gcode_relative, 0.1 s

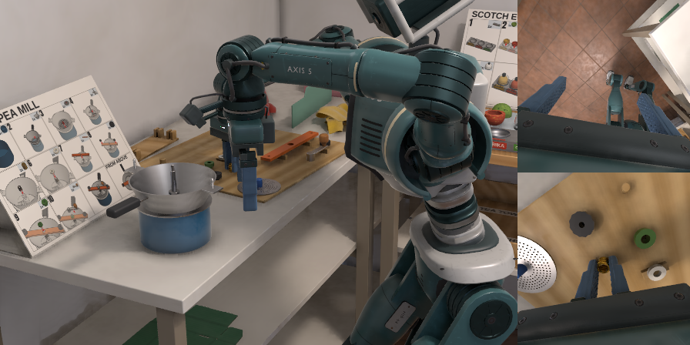R 364 -451 884, 0 0 -100, 58 -82 0, 17. L 382 303 1136, 0 0 -100, 0 -100 0, 110. Base. Camera 469 1555 1658, -8 -93 -37, -100 9 -3

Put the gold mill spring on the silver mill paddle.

T1 G91 G1 X0.0 Y-0.1 Z2.9 A0.0 B0.0 C0.0 S0.0
